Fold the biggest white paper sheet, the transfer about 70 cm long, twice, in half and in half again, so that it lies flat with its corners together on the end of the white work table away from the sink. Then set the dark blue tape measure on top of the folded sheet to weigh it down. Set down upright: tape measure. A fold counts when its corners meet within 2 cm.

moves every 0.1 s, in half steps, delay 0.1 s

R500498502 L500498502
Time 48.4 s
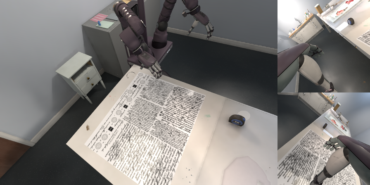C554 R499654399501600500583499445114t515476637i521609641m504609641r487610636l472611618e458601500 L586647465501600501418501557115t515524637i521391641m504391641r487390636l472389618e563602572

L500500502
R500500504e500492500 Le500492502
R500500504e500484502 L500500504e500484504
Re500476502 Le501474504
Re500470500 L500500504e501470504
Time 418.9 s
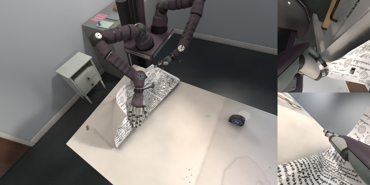C554 R477705352496595468485468407030t562618583i527660610m504667622r482660613l459637596e418618447 L510703454408488464516402491000t512466640i516458641m507462565r491464558l477465552e595612524

R475516493500508500500l500499501
R485526492500506500500
R489534493
R491540493500504500500
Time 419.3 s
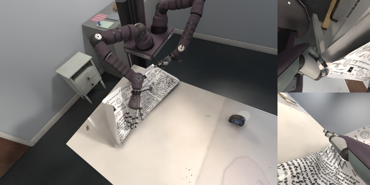C554 R472708350494595468480468407030t562618583i527660610m504667622r482660613l459636596e417621447 L510702454408488464516402491000t512466640i516458641m507462565r491464558l477465552e595612524

R491540495
R493536493
R491534491500502500500r499503496
R493530489r499502497
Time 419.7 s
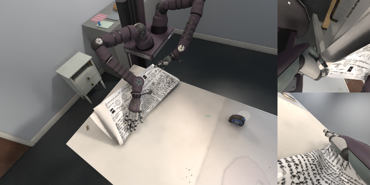C554 R471715348493595468479467408030t562618583i527660610m504667622r482660613l459636596e417627445 L510702454408488464516402491000t512466640i516458641m507462565r491464558l477465552e595612524

R495526489r499502496e501534492
R499516494m500504494r500502496
R498508498r500502496
Rm500504495r501502495
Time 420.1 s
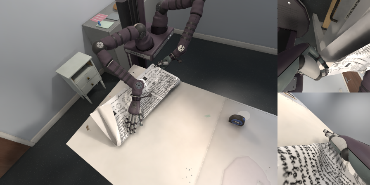C554 R470720346493595468478467408030t562618583i527660610m504667621r481661612l459636596e417632444 L510703454408488464516402491000t512466640i516458641m507462565r491464558l477465552e595612524

Rr500503493
Rm500499500r500504492
Rm500500499r500500501
Rm500505493r500497505
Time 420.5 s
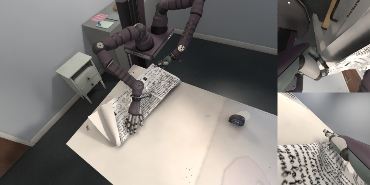C554 R470720346493595468478468408030t562618583i527660610m504667621r481664606l459636596e417633444 L510702454408488464516402491000t512466640i516458641m507462565r491464558l477465552e595612524

Rm500508489r500497505
Rm499508488r500498502
Rm500504493
Rm500500499r500499502
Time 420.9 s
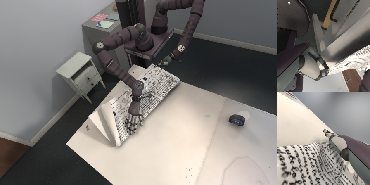C554 R470720346493595468478468408033t562618583i527660610m504672615r482662610l459636596e417633444 L510703454408488464516402491000t512466640i516458641m507462565r491464558l477465552e595612524

Rm500499502
hold
hold
hold
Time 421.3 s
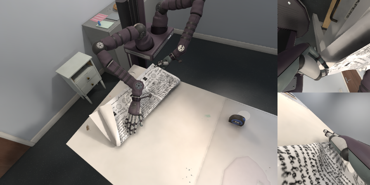C554 R470720346493595468478468408032t562618583i527660610m504671615r482662611l459636596e417633444 L510702454408488464516402491000t512466640i516458641m507462565r491464558l477465552e595612524

hold
hold
hold
Rr501499501
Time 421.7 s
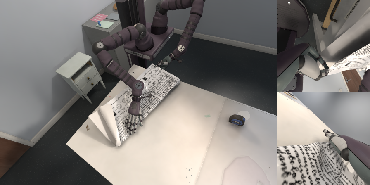C554 R470720346493595468478468408032t562618583i527660610m504671616r482662611l459636596e417633444 L510702454408488464516402491000t512466640i516458641m507462565r491464558l477465552e595612524

hold
hold
Rr500499501
hold
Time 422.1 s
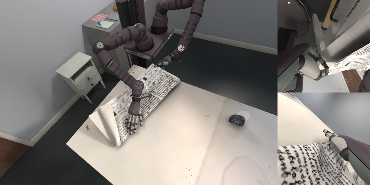C554 R470720346493595468478468408032t562618583i527660610m504671616r482661611l459636596e417633444 L510702454408488464516402491000t512466640i516458641m507462565r491464558l477465552e595612524

hold
hold
hold
hold
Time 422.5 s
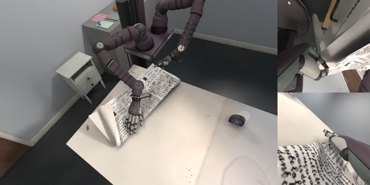C554 R470720346493595468478468408032t562618583i527660610m504671616r482661611l459636596e417633444 L510702454408488464516402491000t512466640i516458641m507462565r491464558l477465552e595612524

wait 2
R499498496500504498500r500498502
R497498488500506496500
R496498479499508496500
R495500477499508496500
R497500475499508496500r500501500
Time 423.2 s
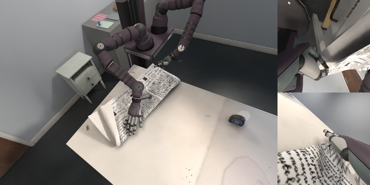C554 R470720343494595468474468409032t562618583i527660610m504671616r482660612l459636596e418633443 L510703454408488464516402491000t512466640i516458641m507462565r491464558l477465552e595612524

R495500475499508496500r500501499
R495500475499508496500r500501499
R495500477499506496500r500500499
R495502477499506496500
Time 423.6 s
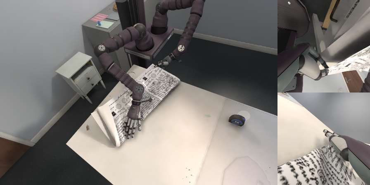C554 R469721339495595468469468410032t562618583i527660610m504671616r482661611l459636596e419636441 L510702454408488464516402491000t512466640i516458641m507462565r491464558l477465552e595612524

R493504477499506496500
R493504477499506496500
R493502477
R493502477499504496500
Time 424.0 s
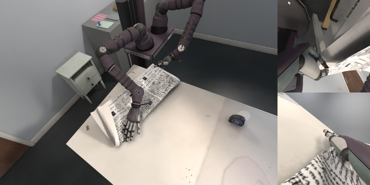C554 R468722334496595468465468412032t562618583i527660610m504671616r482662610l459636596e421638439 L510703454408488464516402491000t512466640i516458641m507462565r491464558l477465552e595612524

R493504479499504496500
R494502487498504498500
hold
R498498500
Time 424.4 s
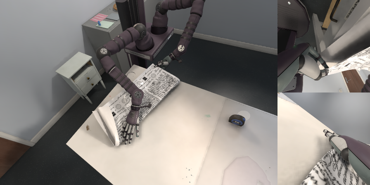C554 R467722330496594467463468413032t562618583i527660610m504671616r482661610l459636596e422640437 L510703454408488464516402491000t512466640i516458641m507462565r491464558l477465552e595612524

Rr499500501
hold
hold
hold
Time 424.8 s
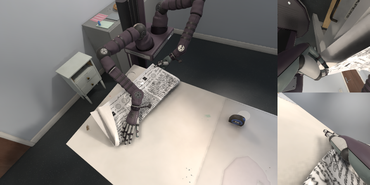C554 R467722330496594467463468413032t562618583i527660610m504671616r482662611l459636596e422640437 L510703454408488464516402491000t512466640i516458641m507462565r491464558l477465552e595612524

Rl500500499
Rr499499500
hold
Rr500499500
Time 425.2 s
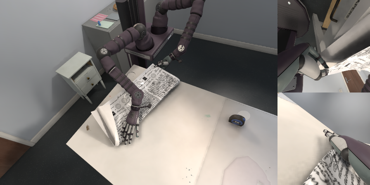C554 R467722330496594467463468413032t562618583i527660610m504671616r481661611l459636596e422640437 L510702454408488464516402491000t512466640i516458641m507462565r491464558l477465552e595612524

Rl500500501
hold
hold
hold
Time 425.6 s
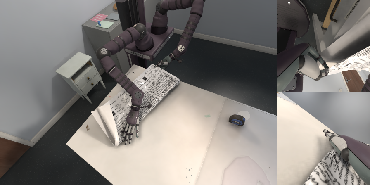C554 R467722330496594467463468413032t562618583i527660610m504671616r482661611l459636596e422640437 L510703454408488464516402491000t512466640i516458641m507462565r491464558l477465552e595612524

hold
hold
hold
Rr500500501
hold
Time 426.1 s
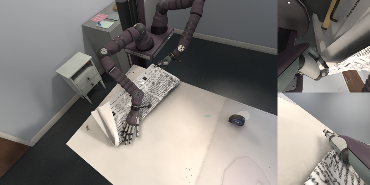C554 R467722330496594467463468413032t562618583i527660610m504671616r482661611l459636596e422640437 L510702454408488464516402491000t512466640i516458641m507462565r491464558l477465552e595612524

hold
hold
Rl499500500
hold
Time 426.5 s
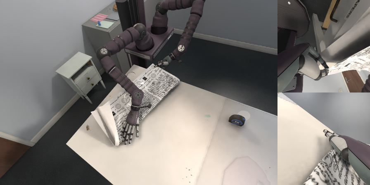C554 R467722330496594467463468413032t562618583i527660610m504671616r482661611l459636596e422640437 L510702454408488464516402491000t512466640i516458641m507462565r491464558l477465552e595612524

Rr500500499
hold
hold
Rr500500501
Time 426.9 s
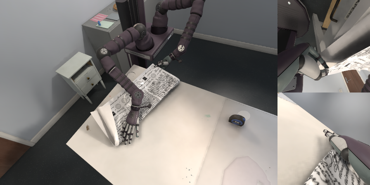C554 R467722330496594467463468413032t562618583i527660610m504671616r482661610l458636596e422640437 L510702454408488464516402491000t512466640i516458641m507462565r491464558l477465552e595612524

Rr500500501l501500500
hold
hold
hold
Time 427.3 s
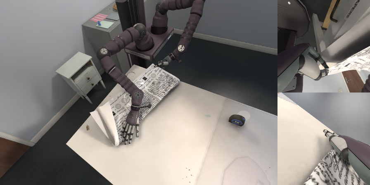C554 R467722330496594467463468413032t562618583i527660610m504671616r482661611l459636596e422640437 L510702454408488464516402491000t512466640i516458641m507462565r491464558l477465552e595612524

hold
hold
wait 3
R503488506500502500500
R507480511
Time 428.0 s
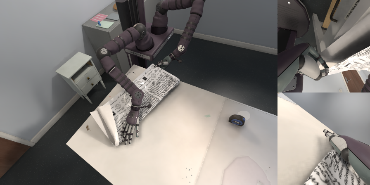C554 R467722330496594467463468413032t562618583i527660610m504671616r482661611l459636596e422640437 L510703454408488464516402491000t512466640i516458641m507462565r491464558l477465552e595612524

R510470517500504500500
R511468524502504502500
R513470528502508502500
R514476532502508502500
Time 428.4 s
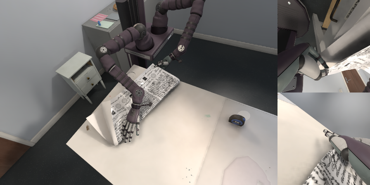C554 R468719332495594467461468414032t562618583i527660610m504671616r482661611l459636596e422637437 L510703454408488464516402491000t512466640i516458641m507462565r491464558l477465552e595612524

R513484538502512502500
R511486542501514504500
R511488544501514504500
R509490543501512504500
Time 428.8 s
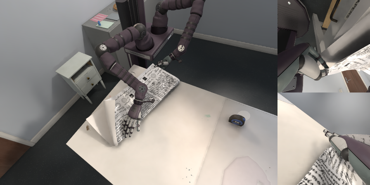C554 R470715338491594468456468416032t562618583i527660610m504671616r482661611l459636596e423634437 L510702454408488464516402491000t512466640i516458641m507462565r491464558l477465552e595612524

R507494541502512502500
R504496535502510502500e502502498
R503496523
hold
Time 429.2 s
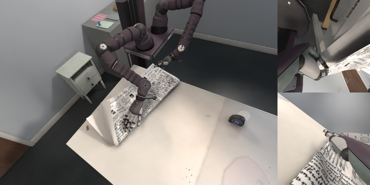C554 R471714345487594470450467420032t562618583i527660610m504671616r482661611l459636596e423632437 L510703454408488464516402491000t512466640i516458641m507462565r491464558l477465552e595612524

R499498506
hold
hold
hold
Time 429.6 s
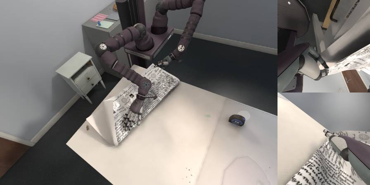C554 R472714347487594470449468420032t562618583i527660610m504671616r482661611l459636596e423633437 L510702454408488464516402491000t512466640i516458641m507462565r491464558l477465552e595612524

hold
R500496502
hold
hold
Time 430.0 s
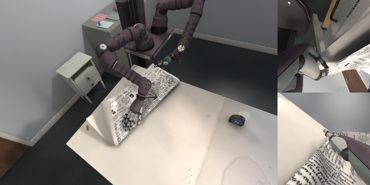C554 R472714347487595470450468420032t562618583i527660610m504671616r482661611l459636596e423633437 L510702454408488464516402491000t512466640i516458641m507462565r491464558l477465552e595612524

hold
hold
hold
hold
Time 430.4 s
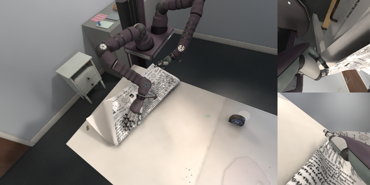C554 R472714347487595470450468420032t562618583i527660610m504671616r482661611l459636596e423633437 L510703454408488464516402491000t512466640i516458641m507462565r491464558l477465552e595612524

hold
R492500501
R484500498
R478502495
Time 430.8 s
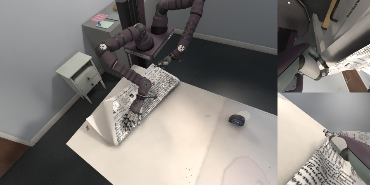C554 R471715347487595470450468420032t562618583i527660610m504671616r482661611l459636596e423633438 L510703454408488464516402491000t512466640i516458641m507462565r491464558l477465552e595612524

R476502495
R475504493
R475506489
R478508483
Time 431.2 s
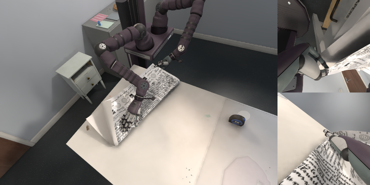C554 R467715345487595470450468420032t562618583i527660610m504671616r482661611l459636596e421633439 L510702454408488464516402491000t512466640i516458641m507462565r491464558l477465552e595612524

R480508479
R481508475
R483508474
R481510472
